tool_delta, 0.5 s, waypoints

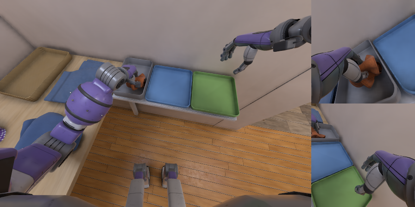R 278 300 318, 0 100 0, -34 0 94, 55, tips 15 12 124, 21 82 125, 4 82 125, -13 83 122. L -110 460 360, 2 99 11, -12 11 -99, 10, tips 20 -42 122, 21 -68 125, 4 -66 124, -13 -62 121. Base. Head 0 63. Camera 1303, 0 89 45, 100 0 0

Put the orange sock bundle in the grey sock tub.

R500500500500500500499t500500500m500501500 L500509500499500500566t494543501i500476500m500473500r500472500 B500500500
